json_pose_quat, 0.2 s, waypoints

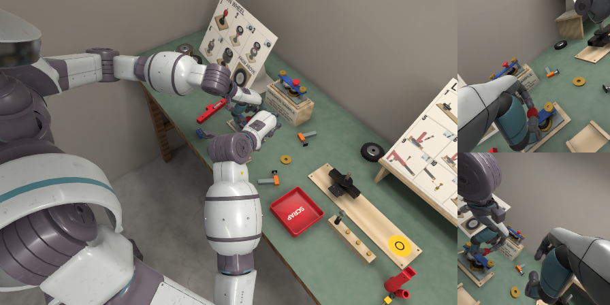R 622 -51 1052, 44 11 -89, 86 24 46, 15, tips 24 33 133, 25 84 135, 9 54 93. L 675 121 938, 0 -1 -100, -99 12 0, 9, tips 24 -37 132, 27 -78 135, 9 -56 79. Base. Camera 152 -546 1855, 33 50 -80, 84 -55 0
{"right": {"position": [0.622, -0.051, 1.052], "rotation": [0.147, 0.589, 0.773, 0.184], "gripper": 0.015, "thumb": [0.024, 0.033, 0.133], "index": [0.025, 0.084, 0.135], "middle": [0.009, 0.054, 0.093]}, "left": {"position": [0.675, 0.121, 0.938], "rotation": [0.003, 0.663, -0.749, 0.003], "gripper": 0.009, "thumb": [0.024, -0.037, 0.132], "index": [0.027, -0.078, 0.135], "middle": [0.009, -0.056, 0.079]}, "base": [0.000, 0.000, 0.000]}

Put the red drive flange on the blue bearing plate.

{"right": {"position": [0.622, -0.051, 1.051], "thumb": [0.024, 0.033, 0.134], "middle": [0.009, 0.054, 0.092]}, "left": {"position": [0.677, 0.121, 0.936], "rotation": [0.003, 0.663, -0.749, 0.004], "gripper": 0.000, "thumb": [0.028, -0.056, 0.123], "index": [0.030, -0.060, 0.126], "middle": [0.009, -0.056, 0.078]}}
